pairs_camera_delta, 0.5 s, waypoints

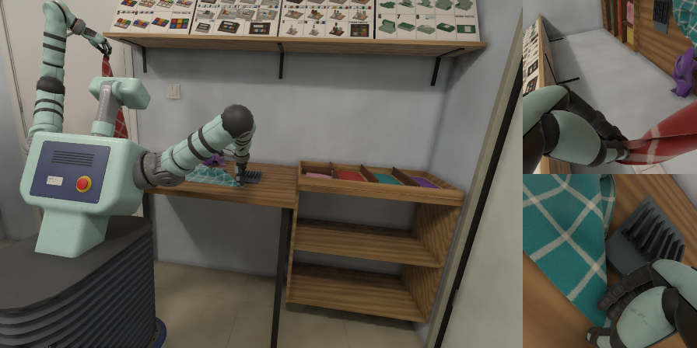R -96 42 1108, -9 99 6, 13 -5 99, 18, tips 12 24 104, 18 54 105, 3 55 105. L -682 -533 1137, 3 39 92, -100 -7 7, 0, tips 12 -33 105, 17 -39 104, 4 -39 106. Base. Camera 1158, 6 -96 -27

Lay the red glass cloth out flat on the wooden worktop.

R: position x=-44 y=-81 z=+19 rotation rx=+4.3 ry=+0.2 rz=+8.2 grip=+11 thumb thumb_x=+1 thumb_y=-6 thumb_z=+0 index index_x=+0 index_y=+6 index_z=+0 middle middle_x=+1 middle_y=+6 middle_z=+0 | L: position x=+0 y=+0 z=+0 grip=+1 thumb thumb_x=+4 thumb_y=-24 thumb_z=-10 index index_x=-1 index_y=+14 index_z=-7 middle middle_x=+0 middle_y=+9 middle_z=-5 | base forward=+0 left=+0 turn_left=+0.0
